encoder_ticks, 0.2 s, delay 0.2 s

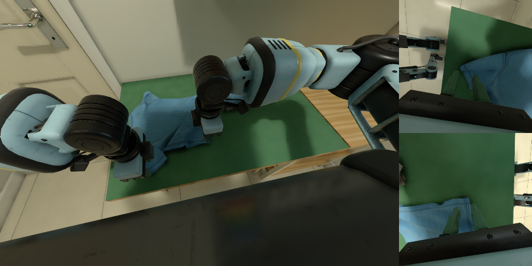R joints 122 29 -92 116 88 -88 -3, 431 -84 48, 0 0 -100, -100 0 0, 26. L joints 115 35 -85 133 85 -95 7, 359 113 51, 0 0 -100, 100 0 0, 32. Torso joints 305. Base. Camera 212 -14 430, 51 -11 -85, -20 -98 0
3437,2382,997,3371,3044,1048,2014,26,3355,2451,1077,3558,3010,972,2124,32,305,0,0,2048

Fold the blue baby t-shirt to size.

3424,2381,989,3369,3027,1057,2014,26,3340,2459,1065,3558,2986,980,2116,32,305,0,0,2048
